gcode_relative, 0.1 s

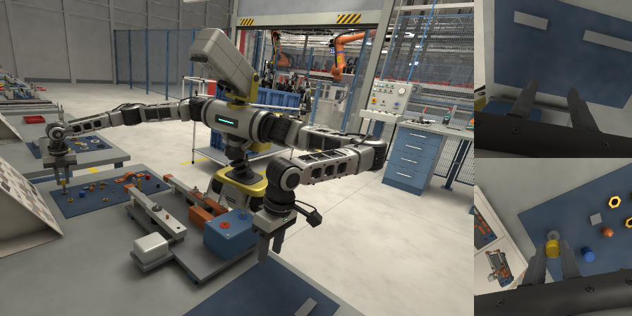R 535 -488 61, 0 0 -100, -97 26 0, 20. L 389 413 167, 0 0 -100, 100 -9 0, 45. Base. Camera 865 646 588, -75 -57 -34, -63 77 10

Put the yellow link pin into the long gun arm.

T1 G91 G1 X-2.5 Y8.5 Z7.5 A0.0 B0.0 C0.0 S0.0
T2 G91 G1 X0.3 Y0.0 Z-0.3
